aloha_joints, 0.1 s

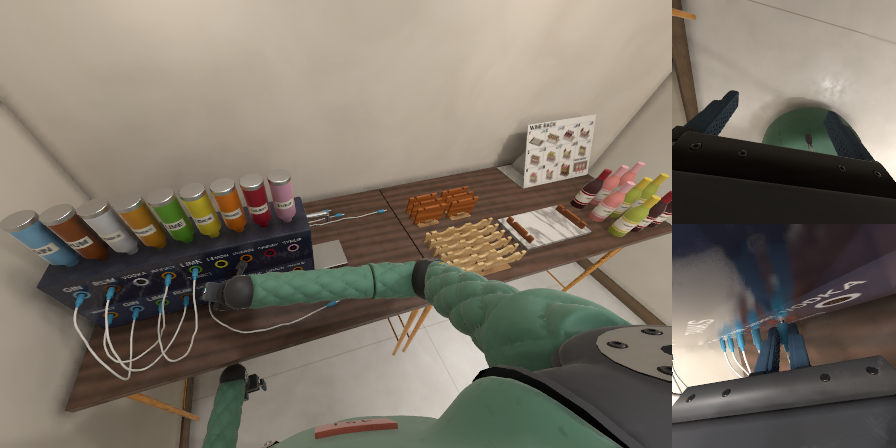R joints 41 18 -81 106 13 -53 102, 618 240 882, 49 59 -65, 0 -74 -67, 12. L joints -12 5 -6 80 4 -67 6, 439 243 429, 0 0 -100, 0 -100 0, 110. Torso joints 853. Base. Camera 134 -21 1613, 66 -19 -72, -28 -96 0
[-0.211, 0.088, -0.113, 1.390, 0.066, -1.169, 0.103, 1.00, 0.712, 0.314, -1.409, 1.847, 0.228, -0.925, 1.785, 0.11, 0.853, 0.000, 0.000, 0.000]

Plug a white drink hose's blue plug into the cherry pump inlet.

[-0.210, 0.088, -0.113, 1.389, 0.066, -1.169, 0.103, 1.00, 0.715, 0.308, -1.404, 1.835, 0.221, -0.925, 1.785, 0.00, 0.853, 0.000, 0.000, 0.000]
